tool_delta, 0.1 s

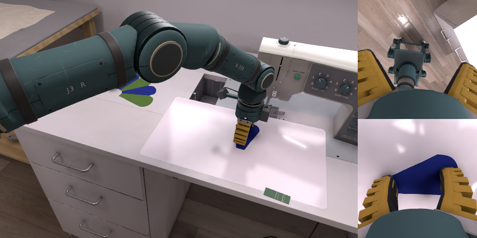R 199 575 618, 0 100 0, 44 0 90, 59. L -695 275 613, 0 100 0, 91 0 41, 87. Camera 587, 1 65 76, 100 -1 0

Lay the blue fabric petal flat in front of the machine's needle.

R494499504500500497498 L500500500500500500501
